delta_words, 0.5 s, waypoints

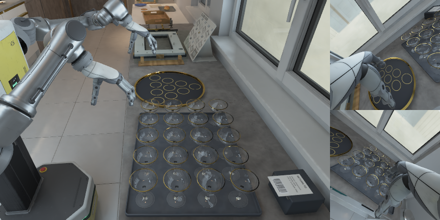R -174 412 637, 0 100 1, 100 0 9, 104, tips 9 -10 133, 25 112 135, 7 113 135, -11 113 131. L -115 422 1097, 0 100 1, -100 0 -9, 104, tips 9 10 133, 25 -112 135, 7 -113 135, -11 -113 131. Base. Camera 704, 0 58 81, 100 0 0

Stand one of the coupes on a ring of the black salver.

R right 3 down 1 away 4 tipaway 0 L right 3 down 3 away 5 tipaway 0 B569592553
